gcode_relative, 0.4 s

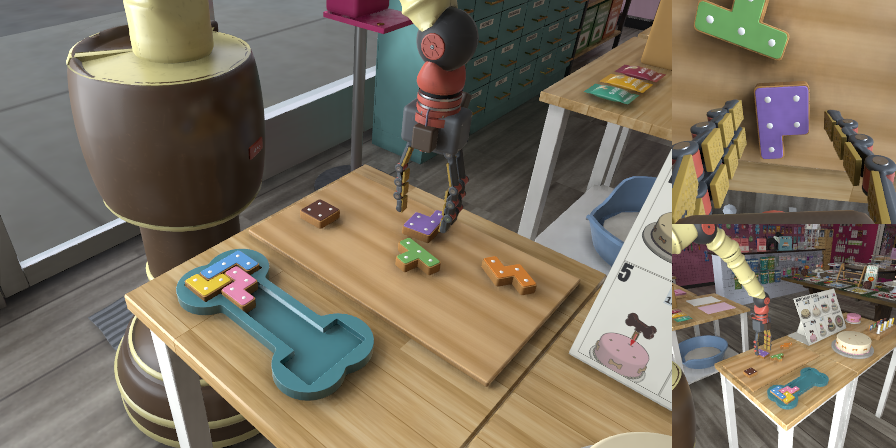R 606 -191 52, 0 0 -100, -97 25 0, 72. Camera 713 -966 569, -26 77 -58, 94 33 1

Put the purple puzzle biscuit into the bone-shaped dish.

G91 G1 X0.3 Y0.2 Z-12.9
